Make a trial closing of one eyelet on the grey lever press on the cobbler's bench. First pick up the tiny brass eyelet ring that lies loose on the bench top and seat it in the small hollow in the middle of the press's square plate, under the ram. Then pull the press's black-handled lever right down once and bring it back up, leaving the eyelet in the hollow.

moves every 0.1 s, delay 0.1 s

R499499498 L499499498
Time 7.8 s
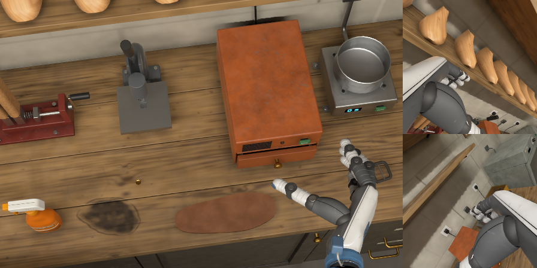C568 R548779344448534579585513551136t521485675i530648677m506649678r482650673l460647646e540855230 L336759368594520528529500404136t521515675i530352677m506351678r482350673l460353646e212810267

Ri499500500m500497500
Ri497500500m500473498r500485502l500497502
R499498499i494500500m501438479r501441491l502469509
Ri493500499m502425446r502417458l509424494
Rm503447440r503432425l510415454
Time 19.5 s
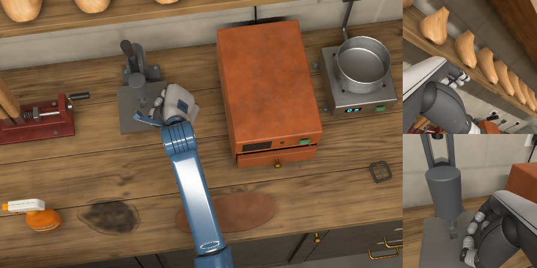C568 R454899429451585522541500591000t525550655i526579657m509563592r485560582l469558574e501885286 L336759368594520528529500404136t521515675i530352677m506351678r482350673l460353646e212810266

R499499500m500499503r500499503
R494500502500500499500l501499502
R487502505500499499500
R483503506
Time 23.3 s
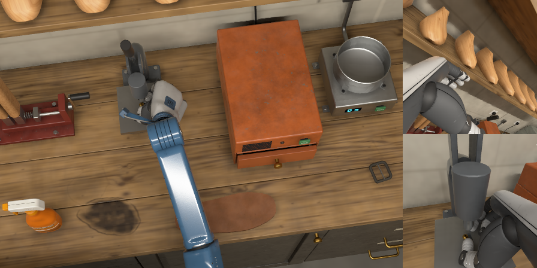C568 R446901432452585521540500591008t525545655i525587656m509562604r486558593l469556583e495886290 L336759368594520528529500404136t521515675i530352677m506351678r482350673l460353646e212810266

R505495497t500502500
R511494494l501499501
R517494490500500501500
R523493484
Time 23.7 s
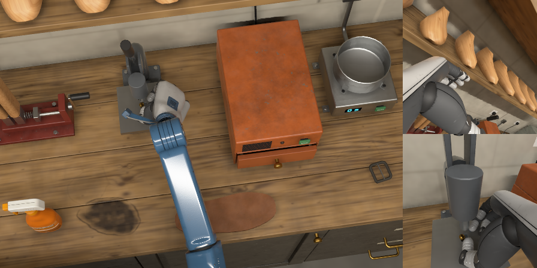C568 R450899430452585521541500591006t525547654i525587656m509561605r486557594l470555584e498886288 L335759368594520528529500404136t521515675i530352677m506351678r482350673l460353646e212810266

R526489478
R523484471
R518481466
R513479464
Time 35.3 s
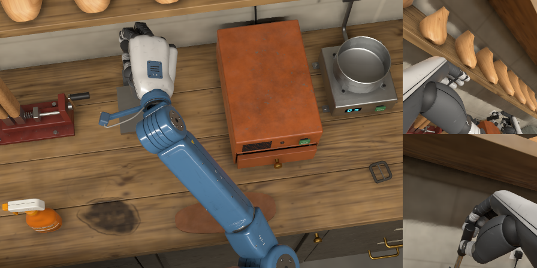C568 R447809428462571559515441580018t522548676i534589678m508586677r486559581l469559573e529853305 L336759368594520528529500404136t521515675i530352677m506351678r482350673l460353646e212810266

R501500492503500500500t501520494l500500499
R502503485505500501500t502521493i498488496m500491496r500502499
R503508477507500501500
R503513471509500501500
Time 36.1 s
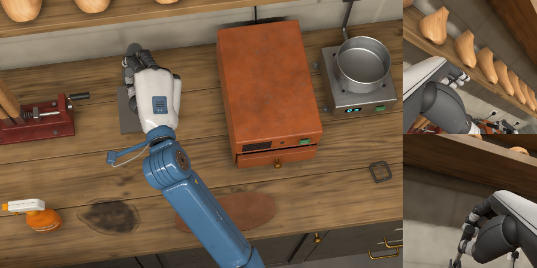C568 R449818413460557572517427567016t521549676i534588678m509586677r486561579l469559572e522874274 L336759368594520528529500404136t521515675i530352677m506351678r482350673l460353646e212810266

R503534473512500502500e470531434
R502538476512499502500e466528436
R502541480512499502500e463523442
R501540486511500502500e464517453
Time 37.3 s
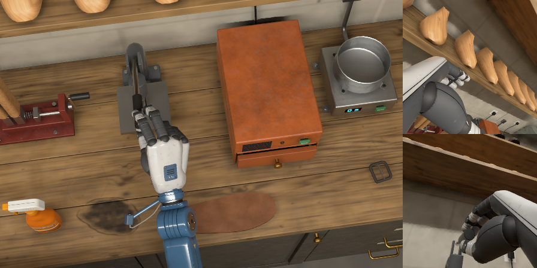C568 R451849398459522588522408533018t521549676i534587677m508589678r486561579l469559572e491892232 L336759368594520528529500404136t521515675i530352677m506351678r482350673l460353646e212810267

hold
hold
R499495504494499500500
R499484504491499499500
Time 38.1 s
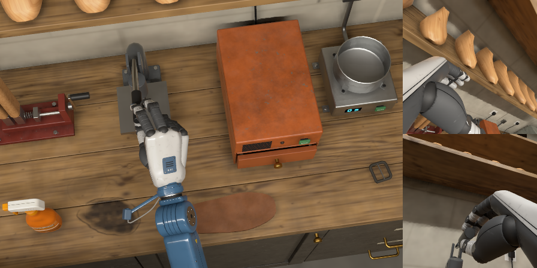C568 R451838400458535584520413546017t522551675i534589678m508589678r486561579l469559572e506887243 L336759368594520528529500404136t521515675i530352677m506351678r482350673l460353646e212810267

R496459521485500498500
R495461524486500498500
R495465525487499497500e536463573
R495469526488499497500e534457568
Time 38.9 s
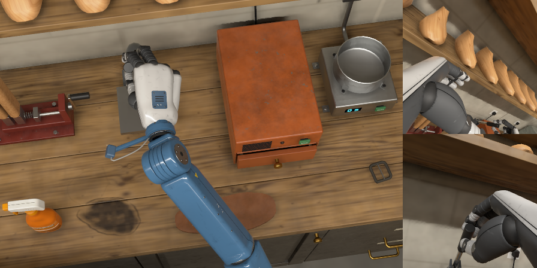C568 R448813420461565565516435574015t523552676i534590679m508586677r486561579l469559572e529860295 L336759368594521528529500404136t521515675i530352677m506351678r482350673l460353646e212810267

R497489515496500500500
R498491511498500500500
R499494506500500500500
R499496501t498516495i497485495m500490496
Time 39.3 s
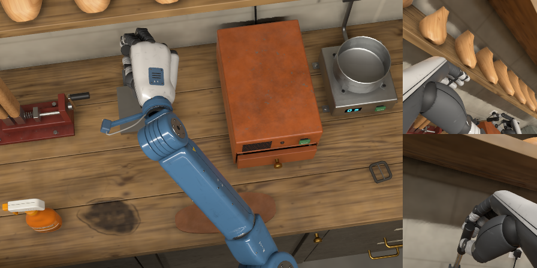C568 R447810425461570560516441579016t523551676i534590679m509586677r486561579l469559572e529855302 L336759368594521528529500404136t521515675i530352677m506351678r482350673l460353646e212810267

hold
R499497498502500500500
Rt498515495i498486495m500491496
Rt499507498i499493498m500496498
R499496498t501500500i500501500m500501500
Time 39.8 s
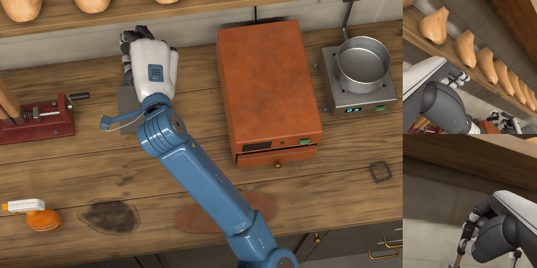C568 R447810426462570560515441579016t523551676i534590679m508586677r486561579l469559572e529855303 L336759368594521528529500404136t521515675i530352677m506351678r482350673l460353646e212810266

R499495498t500499500
hold
R503497497t500500499i499500500m500500499
R508498497t500499500i500501500m500501500
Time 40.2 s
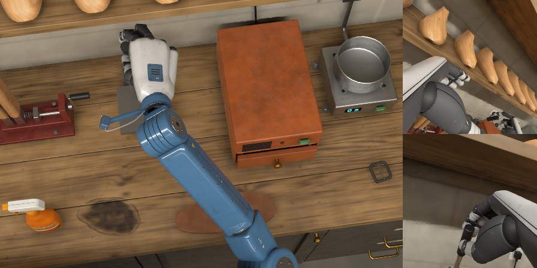C568 R447809426461570561515440579021t523548676i534593679m508588678r486561579l469559572e529855304 L336759368594520528529500404136t521515675i530352677m506351678r482350673l460353646e212810266

R517500496t500494500i500505500m500505500r500499501l500499501
R525503495t499488500i499506498m500509500r500498506l501498505
R531504489t499487500i499508498m500510500r500498505l501498504
R534506481t499487501i499509499m500511501r500498509l501498507
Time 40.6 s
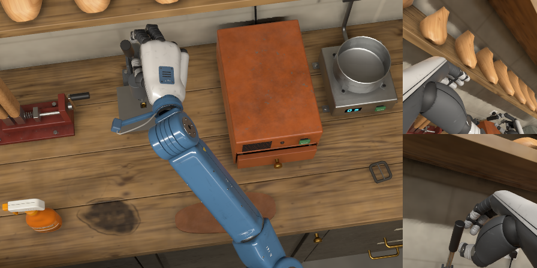C568 R455810425461569561515440578036t522540676i534599678m508595678r486559583l469558575e533853298 L336759368594520528529500404136t521515675i530352677m506351678r482350673l460353646e212810266

R529507471t499489500i500508500m500511500r500500506
R520508463t500489500i500508500m500511500r500500505l500500504
R512508461t500489500i500509500m500510500r500500503l500500502
R508508464t500491500m500507500r500500503l501500502
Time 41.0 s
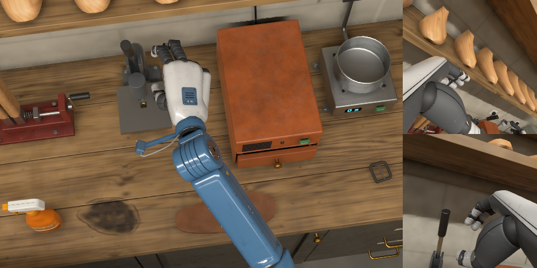C568 R466813410461568562516439578067t521523676i533612678m508611678r486558591l469556581e540854276 L336759368594520528529500404136t521515675i530352677m506351678r482350673l460353646e212810266

R506507469i500503500r500499502l501500502e503503470
R505506474t500498500r500499502l501500502
R503503482l500499502
R501501491
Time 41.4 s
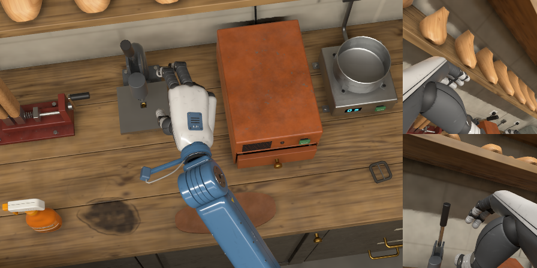C568 R469816400462569562516439578075t521518676i533615678m509614678r486557593l470556584e541857266 L336759368594520528529500404136t521515675i530352677m506351678r482350673l460353646e212810266

hold
hold
hold
hold
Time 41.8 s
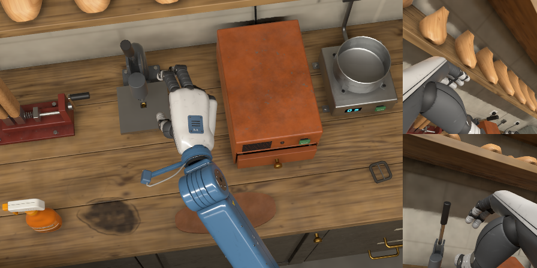C568 R469816399462569561516440578075t521518676i533615678m509614678r486557594l469555585e541857264 L336759368594520528529500404136t521515675i530352677m506351678r482350673l460353646e212810267

hold
R499499498
hold
hold
hold
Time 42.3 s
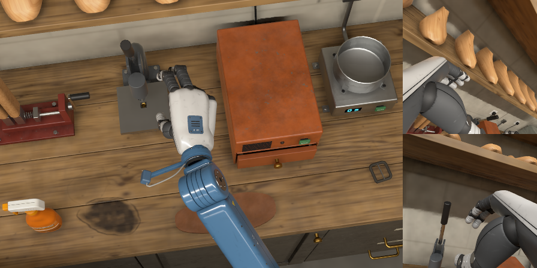C568 R469816399461569561516440578075t521518676i533615678m509614678r486557594l469555585e541857264 L336759368594521528529500404136t521515675i530352677m506351678r482350673l460353646e212810267

hold
hold
hold
hold
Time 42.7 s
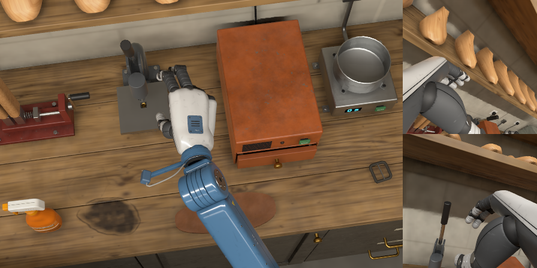C568 R469816399461569561516440578075t521518676i533615678m509614678r486557594l469555585e541857264 L336759368594520528529500404136t521515675i530352677m506351678r482350673l460353646e212810266

hold
hold
hold
hold
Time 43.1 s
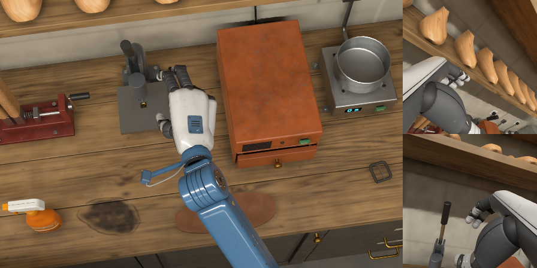C568 R469816399461569561516440578075t521518676i533615678m509614678r486557594l469555585e541857264 L336759368594520528529500404136t521515675i530352677m506351678r482350673l460353646e212810266

done
